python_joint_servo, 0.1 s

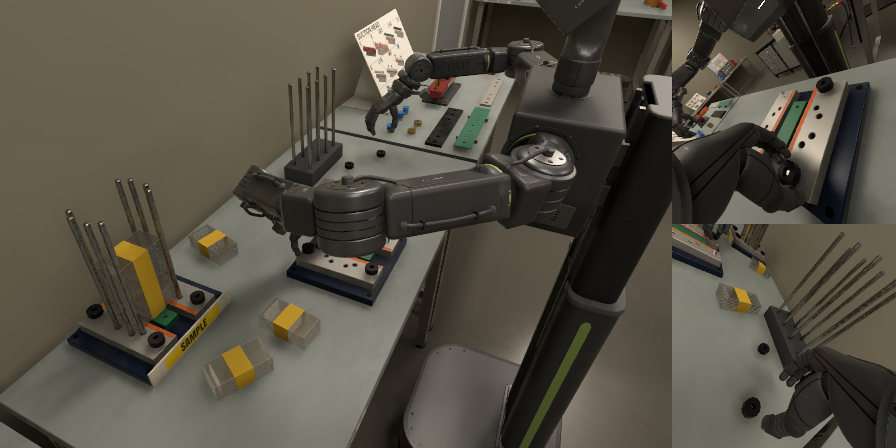R joints 70 77 -76 108 91 -49 -11, 497 -310 88, 0 0 -100, 78 63 0, 45, tips 13 11 105, 17 69 105, 3 69 105, -11 69 102, -23 71 91. L joints 97 50 -116 87 135 -73 -102, 468 226 52, 0 0 -100, 55 83 0, 38, tips 13 -13 105, 20 -64 105, 5 -65 105, -9 -34 55, -18 -33 50. Torso joints 715. Base. Camera 103 882 691, 33 -72 -61, -91 -42 1
right.servo_j([1.220, 1.350, -1.328, 1.890, 1.586, -0.858, -0.197])
right.gripper.move(0.045)
right.move_thumb(0.013, 0.011, 0.105)
right.move_index(0.017, 0.069, 0.105)
right.move_middle(0.003, 0.069, 0.105)
right.move_ring(-0.011, 0.069, 0.102)
right.move_little(-0.023, 0.071, 0.091)
left.servo_j([1.694, 0.878, -2.028, 1.512, 2.350, -1.282, -1.783])
left.gripper.move(0.038)
left.move_thumb(0.013, -0.013, 0.105)
left.move_index(0.020, -0.064, 0.105)
left.move_middle(0.005, -0.065, 0.105)
left.move_ring(-0.009, -0.034, 0.055)
left.move_little(-0.018, -0.033, 0.050)
torso.move(0.715)
base.move(0.000, 0.000, 0.000)

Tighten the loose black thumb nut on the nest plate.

right.move_thumb(0.013, 0.010, 0.105)
right.move_middle(0.003, 0.068, 0.105)
right.move_ring(-0.011, 0.070, 0.102)
left.servo_j([1.770, 1.019, -2.113, 1.689, 2.328, -0.954, -1.394])
left.move_index(0.020, -0.065, 0.105)
left.move_little(-0.018, -0.033, 0.049)
